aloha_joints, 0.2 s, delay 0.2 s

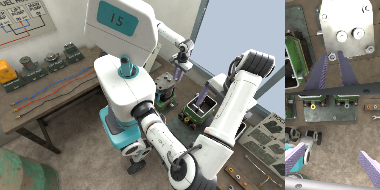R joints 18 129 23 103 -38 115 -152, 247 -365 536, 0 0 -100, 0 -100 0, 128. L joints 112 14 -100 93 -68 85 84, 422 8 292, 0 0 -100, -14 99 0, 25. Torso joints 372. Base. Camera -118 -462 1036, 29 51 -81, 87 -49 1
[1.959, 0.237, -1.742, 1.622, -1.193, 1.483, 1.473, 0.20, 0.311, 2.248, 0.410, 1.804, -0.665, 2.007, -2.657, 1.00, 0.372, 0.000, 0.000, 0.000]

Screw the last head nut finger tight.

[2.046, 0.220, -1.847, 1.626, -1.107, 1.397, 2.258, 0.20, 0.311, 2.248, 0.410, 1.803, -0.665, 2.008, -2.657, 1.00, 0.372, 0.000, 0.000, 0.000]
